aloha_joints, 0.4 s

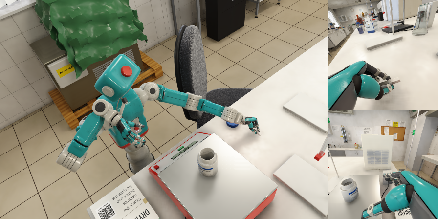R joints 118 39 -55 124 -111 98 -54, 331 -35 334, 45 66 -60, 87 -49 11, 63, tips 10 -8 81, 14 69 82, 3 70 83, -8 70 80, -19 69 68. L joints 42 48 -12 69 9 -65 103, 447 443 33, 64 4 -77, 6 -100 0, 2, tips 9 -20 82, 12 -35 83, 4 -29 48, -6 -27 42, -14 -26 38. Torso joints 294. Camera 869 -205 1001, -62 31 -72, 58 80 -16
[0.734, 0.839, -0.205, 1.204, 0.159, -1.143, 1.800, 0.04, 0.009, -0.020, 0.082, 0.012, -0.035, 0.083, 0.004, -0.029, 0.048, -0.006, -0.027, 0.042, -0.014, -0.026, 0.038, 2.064, 0.676, -0.961, 2.168, -1.942, 1.706, -0.949, 1.00, 0.010, -0.008, 0.081, 0.014, 0.069, 0.082, 0.003, 0.070, 0.083, -0.008, 0.070, 0.080, -0.019, 0.069, 0.068, 0.294]

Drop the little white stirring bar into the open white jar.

[0.951, 0.756, -0.278, 1.340, 0.104, -1.405, 1.743, 0.00, 0.013, -0.036, 0.077, 0.013, -0.023, 0.076, 0.004, -0.029, 0.045, -0.006, -0.027, 0.039, -0.014, -0.026, 0.035, 2.063, 0.676, -0.961, 2.167, -1.943, 1.706, -0.949, 1.00, 0.010, -0.008, 0.081, 0.014, 0.069, 0.082, 0.003, 0.070, 0.083, -0.008, 0.070, 0.080, -0.019, 0.069, 0.068, 0.294]
